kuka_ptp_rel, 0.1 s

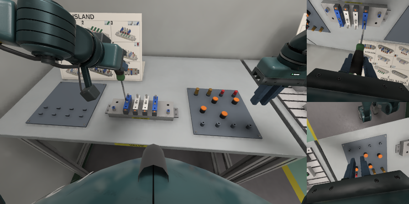R joints 110 72 -96 121 -78 98 -127, 363 -305 152, 0 0 -100, 6 100 0, 15. L joints 133 43 -116 134 -111 61 -95, 443 104 212, 69 -19 -70, 25 97 -2, 32. Torso joints 357. Base. Head 0 48. Camera 108 0 427, 67 0 -74, 0 -100 0

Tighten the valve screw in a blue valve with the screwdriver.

L: PTP_REL {A1 -0.01, A2 -3.70, A3 0.55, A4 -1.09, A5 1.24, A6 4.64, A7 6.39}
L: GRIP(18.1)
